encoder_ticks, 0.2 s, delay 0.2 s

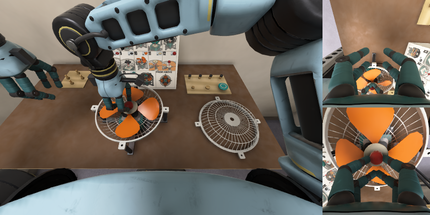R joints 130 -10 -106 84 -46 76 85, 336 137 133, -1 0 -100, -100 5 1, 22, tips 18 -19 130, 19 19 131, -19 5 126, -19 -5 126. L joints 137 83 -106 120 -69 114 43, 344 349 195, 0 0 -100, 100 5 0, 30, tips 18 23 131, 19 -23 131, -19 -23 131, -19 23 131. Torso joints 578. Base. Head 0 57. Camera 122 3 444, 54 0 -84, 0 -100 0
3528,1929,847,2999,1520,2911,3020,22,18,-19,130,19,19,131,-19,5,126,-19,-5,126,3611,2993,842,3410,1268,3343,2538,30,18,23,131,19,-23,131,-19,-23,131,-19,23,131,578,0,0,2048,2049,2700

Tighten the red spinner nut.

3628,1908,736,2997,1664,2846,3588,7,18,10,115,19,-25,101,-19,-21,107,-19,21,107,3611,2993,842,3411,1268,3342,2538,30,18,23,131,19,-23,131,-19,-23,131,-19,23,131,578,0,0,2048,2048,2699
